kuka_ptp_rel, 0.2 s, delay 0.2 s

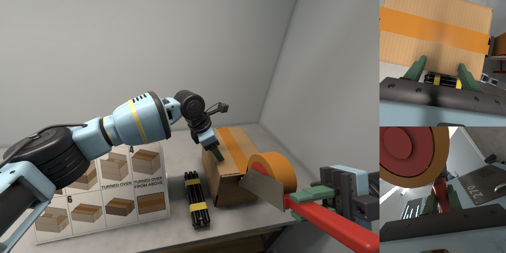R joints 28 55 2 124 144 -72 59, 326 -202 1090, -17 98 0, -55 -10 -83, 22. L joints 110 7 -81 72 92 -70 -19, 567 -96 1004, 9 -47 -88, -99 -14 -2, 70. Torso joints 433. Base. Head 0 34. Camera 187 0 1361, 83 0 -56, 0 -100 0

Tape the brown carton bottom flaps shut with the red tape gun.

R: PTP_REL {A1 0.99, A2 0.40, A3 0.19, A4 0.28, A5 0.56, A6 0.37, A7 1.04}
R: GRIP(0.5)
L: GRIP(70.3)
